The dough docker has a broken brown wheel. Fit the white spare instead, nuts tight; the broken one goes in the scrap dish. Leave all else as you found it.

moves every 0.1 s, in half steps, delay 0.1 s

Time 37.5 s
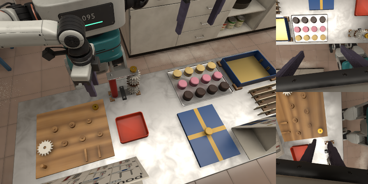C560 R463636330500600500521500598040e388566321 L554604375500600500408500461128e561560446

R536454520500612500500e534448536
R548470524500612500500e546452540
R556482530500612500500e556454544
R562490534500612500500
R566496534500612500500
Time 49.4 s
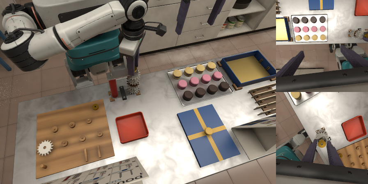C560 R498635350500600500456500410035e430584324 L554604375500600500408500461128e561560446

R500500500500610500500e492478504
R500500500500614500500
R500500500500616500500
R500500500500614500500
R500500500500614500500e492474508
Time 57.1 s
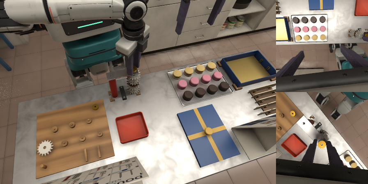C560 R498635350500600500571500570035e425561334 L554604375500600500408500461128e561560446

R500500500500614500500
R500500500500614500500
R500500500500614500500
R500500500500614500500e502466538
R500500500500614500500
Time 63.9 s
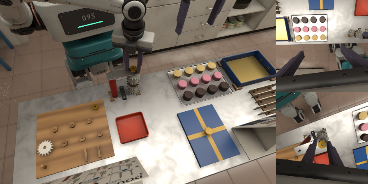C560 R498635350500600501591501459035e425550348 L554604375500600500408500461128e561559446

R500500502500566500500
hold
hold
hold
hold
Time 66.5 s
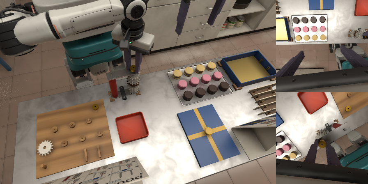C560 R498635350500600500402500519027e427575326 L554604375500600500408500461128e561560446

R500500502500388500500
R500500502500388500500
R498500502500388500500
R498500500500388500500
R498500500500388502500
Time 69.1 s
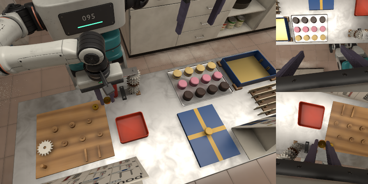C560 R472648315500600501401500487027e395586312 L554604375500600500408500461128e561560446

R464578452500578500500
R474556468498556500500
R488536484498534500500
R496516496498516500500
hold
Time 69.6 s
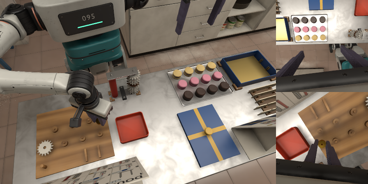C560 R465664305500600500409500541027e390593310 L554604375500600500408500461128e561560446

R500498500500500500500
hold
R500500502
R502506508
R502512516
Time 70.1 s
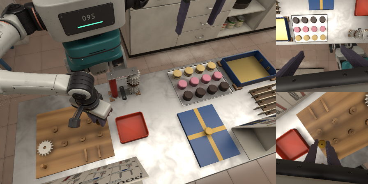C560 R465665306500600500409500542027e390593310 L554604375500600500408500461128e561560446

R504522522502500500500
R504528524
R502530516
R500528506500500500515
R500520500500500500513
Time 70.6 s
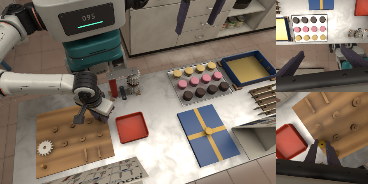C560 R465671311500600501409500542027e391596309 L554604375500600500408500461128e561560446

R500510498
hold
hold
R500500500
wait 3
R500488500
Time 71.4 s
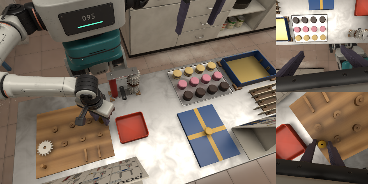C560 R465673311500600500409500542040e391597309 L554604375500600500408500461128e561560446

R500470500498500500511
R502444502498504500500
R506424508500510500500
R514410524500522500500
R522402536500536502500
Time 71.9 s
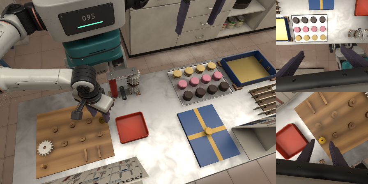C560 R466660312500600500412500547051e392589311 L554604375500600500408500461128e561560446

R528398544500544502500e532436520
R530400548500546500500e534432526
R534412556502548500500
R542426568502548500500
R551452580500548500500
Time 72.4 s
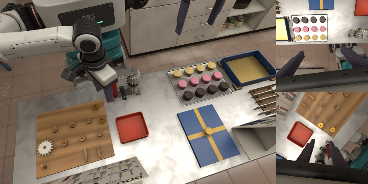C560 R475633326500600500439500579051e402572318 L554604375500600500408500461128e561560446

R555476588500546500500
R547494576500538500500
R538506558500528498500
R522528536502516498500
R510544516502508498500
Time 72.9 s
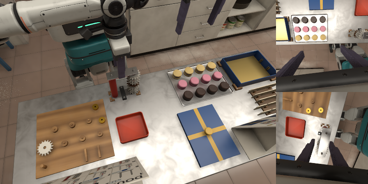C560 R487630346500600499470500595051e415567325 L554604375500600500408500461128e561560446

R504544504
R502532500500500500476
R500518500
hold
hold
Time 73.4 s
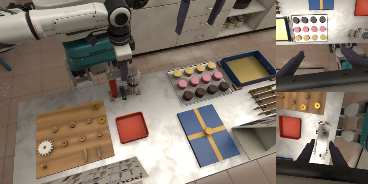C560 R488638347500600500472500596036e416570324 L554604375500600500408500461128e561560446

R500500500
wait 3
R500486500e496488506
R500472500
R500458498
R498452494 L498500500500498500460
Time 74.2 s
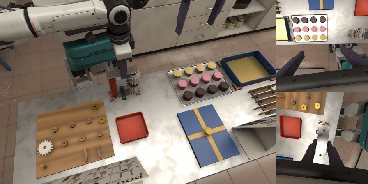C560 R488634347500600500472500596035e416567325 L554604375500600500408500461128e561560446

R490460474 L490504496502492500460
R480474450 L478510492504482502460
R467492422 L458518484508466504500
R459508400 L440524478510454508500
R455522388 L432526474512448510465
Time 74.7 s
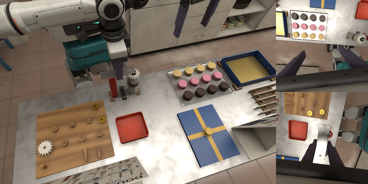C560 R482628333500600500472500596035e407569321 L548607372498600504418500443096e557555441

R455536388500500500500 L430526473510444510500e494490460
R457552394 L428528471508444512500e514512458
R461564402 L428528471508444514500e522524460
R463570404 L428528469506442516500e524528466
R461574404 L428526469504442516500e522528472
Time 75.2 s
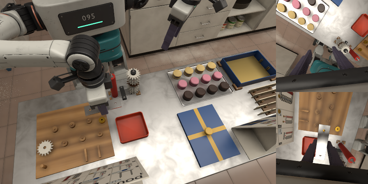C560 R471641304500600501472499596035e396580314 L528614364484598509458501409072e559556430

R461574406 L428526469502444516500e520526478
R463574410 L430526467500444516500e516522484
R471570424 L430526465500442516500e516522488
R476566442 L430526465498442518500e508514492
R486562466 L432524466496446516500e498498500
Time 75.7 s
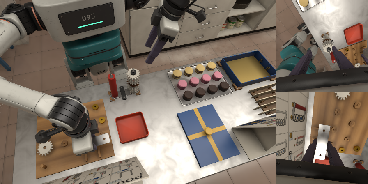C560 R461662280500600501472499596035e393592310 L508622355468595497511501401072e563561425

R496556490498500500515 L438522468494450514500
R500536500 L454516474494460512500
R502516502 L472510484496474508500
R502506500 L486504492498488504500
hold
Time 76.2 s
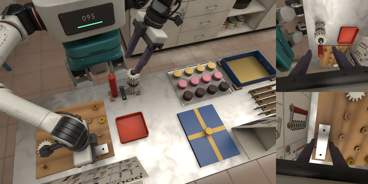C560 R460672277500600500472500596050e393597309 L496627349463591482546501411072e560558425

L500500500498500500500
hold
hold
hold
R500486500 L500512500
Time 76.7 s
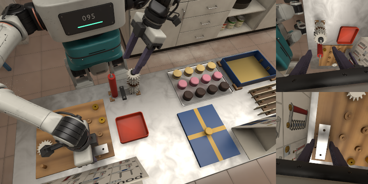C560 R460673277500600500472500596050e393597309 L496627348462591481546500411072e560558425

R500470502500500498522 L500526500
R504446506500496498500 L502540500500498500500
R510426516500490500500 L502552500
R520414536500478500500e510452510 L500560500
R528414552500466502500 L500562500
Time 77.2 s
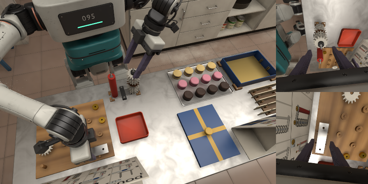C560 R461659280501600500467500594073e392589311 L496637348463591480547500412072e561560422

R532412560500460502500 L500562500
R534412562502460500500 L500558500
R532418558502464500500 L500546500
R526432550500468500500 L500530502500500500475e506510488
R518452536500478500500 L502514500
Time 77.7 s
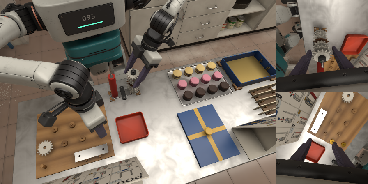C560 R470636296500600500436500577072e398578315 L496652348463591481547500412072e562562417

R510472520502486502500
R506488508 L500502498
R502496502
hold
hold
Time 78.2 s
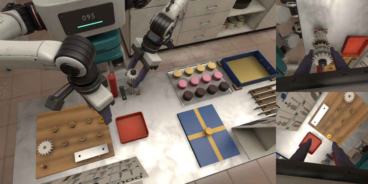C560 R472630300500600500429499570072e400576316 L496653348463591480547500412056e563563417

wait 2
R500500500498500498500 L500492500
L500480500
R500500500 L500464500
L500454500
L500450500
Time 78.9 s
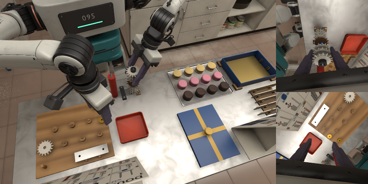C560 R472630300501600500429501571072e399576316 L496646348463591480547500412056e562561420

L500448500
L500446500
L500448500
L502450500
L506452502
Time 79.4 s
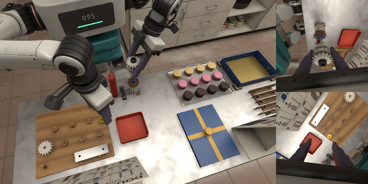C560 R472630300501600500429501570072e399576316 L496632348463591480547500412056e561559424

L520464504
R502500502 L536478508
R508500512500496500500 L556492514
R516500528500492500500 L570502521e532542542
R530498554500486500500 L580504523e532548544
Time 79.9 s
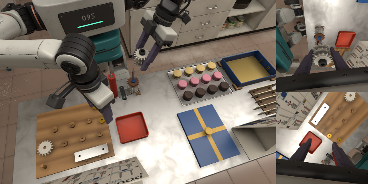C560 R474630303501600500427501568072e400576316 L508626352462590480547500412056e566564433

R541498578500478500500 L584504523500500498500e526544544
R551500594500474500500 L584504523e522542542
R557500604500472500500 L584504525e518542536
R557500608500470500500 L586504525e516542534
R557498606502470500500 L582504523
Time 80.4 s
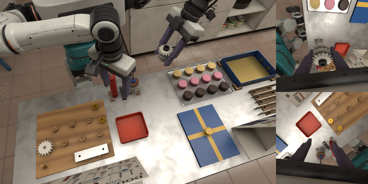C560 R487630329501600499412501548072e413573321 L531627358462590480547500412056e572577445

R553498598502472500500 L574504521
R547500586500476500500 L562502516
R534500562500484500500 L544502510
R520500538502490498500 L526500506
R508500516 L512500502
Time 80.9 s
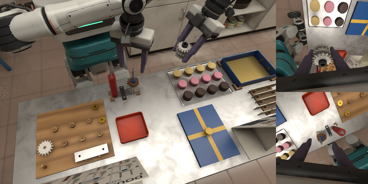C560 R498630349500600500405500531072e427572328 L545628363462590480547500412056e573583449

hold
hold
R500512500500498502500
R500526500
R500544500
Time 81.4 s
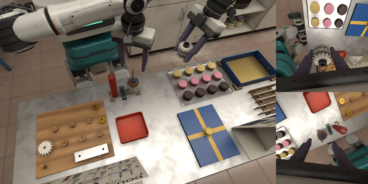C560 R498632350500600500404500529072e427573327 L546628363463591480547500412056e573583449

R498558498500498500500e500518490
R498566500
R500566500
R502566500
R500562500
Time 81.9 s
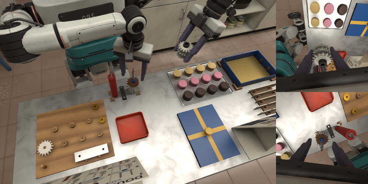C560 R498650350500600500404500528072e428580324 L546628363463591480547500412056e573583449

R500548500
R500530500
R500514502
hold
hold
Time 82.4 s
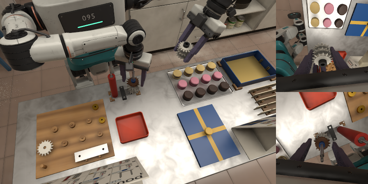C560 R498657350500600500404500528072e429584323 L546628363463591480547500412056e573583449

R500500498500500500469
hold
hold
hold
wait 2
R500490500
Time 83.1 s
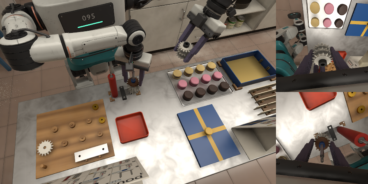C560 R498657350500600500404500528056e428584323 L546628363463591480547500412056e573583449

R500478500
R500460500
R500444500
R500436502
R500434500
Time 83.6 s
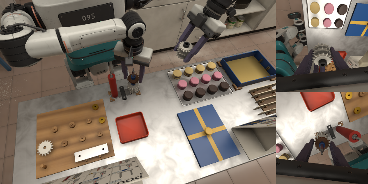C560 R498647350500600500404500528056e428578325 L546628363463591480547500412056e573583449

R500432500
R500434500
R500442494500498500500
R500454484500496500500
R498472464500494500500
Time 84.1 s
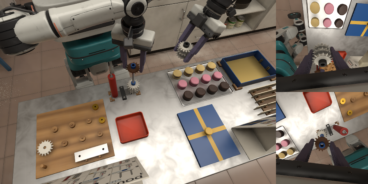C560 R498630349500600500404500527056e427572327 L546628363463591480547500412056e573583449

R498492446500490500500
R499510426500488500500
R499524412500484500500e488518484
R499540412498482500500e490526482
R499556420498482500500e492536478
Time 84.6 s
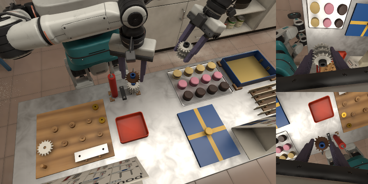C560 R498631330500600501401500516056e424577323 L546628363463591480547500412056e573584449

R499568428498482500500
R498576432498482500500
R500578436498484500500
R498574438500484500500
R498566444500486498500
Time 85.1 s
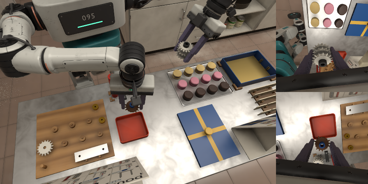C560 R498651311499600500400499499056e424589318 L546628363463591480547500412056e573583449

R498556454498488498500
R500538468498492500500
R500522482498494500500
R500508492
hold
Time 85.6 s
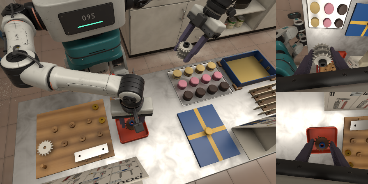C560 R498662302500600500401500490056e424595317 L546628363463591480547500412056e573583449

R500500500
hold
hold
R498508504502500500500
R498518506
R498532506
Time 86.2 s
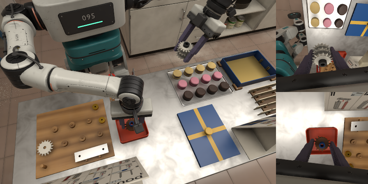C560 R497664302500600500401500490056e424596317 L546628363463591480547500412056e573583449

R498544506
R498544504
R500536500500500500514
R500522500500500500510
R500512502
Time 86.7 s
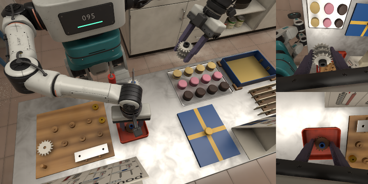C560 R497674303500600500401500490056e424601316 L546628363463591480547500412056e573583449

R500504500
hold
hold
hold
hold
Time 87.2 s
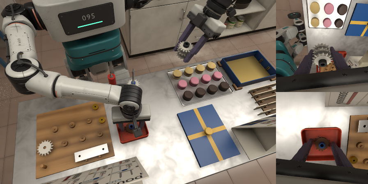C560 R497675303500600500401500490066e423601316 L546628363463591480547500412056e573583449

hold
R500496500
R500492502
R500490502
R500492502
hold
R500498500
